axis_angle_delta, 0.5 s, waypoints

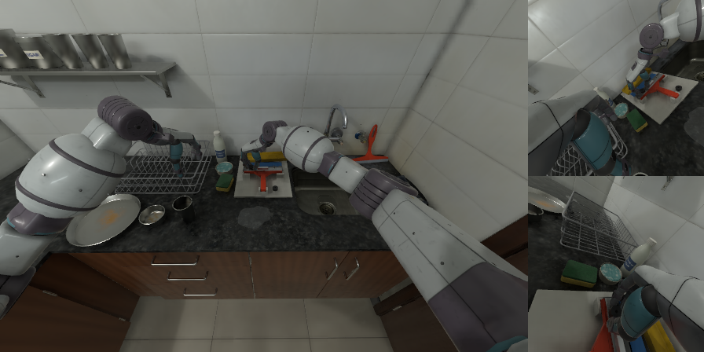R 890 61 74, 0 0 -100, 54 84 0, 21, tips 22 38 153, 34 79 154, 9 79 154. L 689 275 244, 0 0 -100, -97 26 0, 87, tips 22 -5 153, 30 -111 155, 6 -112 154. Base. Head 0 42. Camera 180 0 644, 74 0 -67, 0 -100 0

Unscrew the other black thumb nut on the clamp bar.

right position: -0.1 0.2 0.0; rotation: 0.00 0.00 -1.00 35.3; gripper: 2.7; thumb: 0.0 -0.3 0.0; index: 0.0 0.3 0.0; middle: 0.0 0.3 0.0
left position: 0.1 0.0 0.0; gripper: 8.6; thumb: 0.0 0.2 0.0; index: 0.0 0.0 0.0; middle: 0.0 0.1 0.0
base: -0.1 0.0 0.0
